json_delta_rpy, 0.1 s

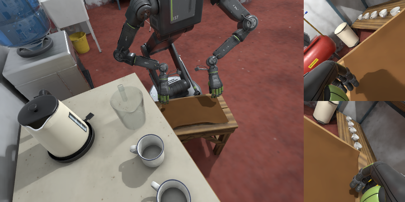R 253 -212 531, 11 -5 -99, 86 -50 12, 30, tips 15 25 124, 21 69 125, 4 70 126, -12 70 121, -27 72 109. L 367 79 532, 13 -3 -99, -93 33 -13, 30, tips 15 -24 124, 21 -69 125, 4 -70 125, -12 -70 121, -28 -72 109. Camera 898 -523 1375, -62 20 -76, 43 90 -12

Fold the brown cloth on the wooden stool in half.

{"right": {"position": {"x": -3.7, "y": 1.0, "z": 0.2}, "rotation": {"roll": -0.1, "pitch": -0.1, "yaw": 0.0}}, "left": {"position": {"x": -3.6, "y": 1.4, "z": 0.6}, "rotation": {"roll": -0.1, "pitch": -0.2, "yaw": 0.0}}}
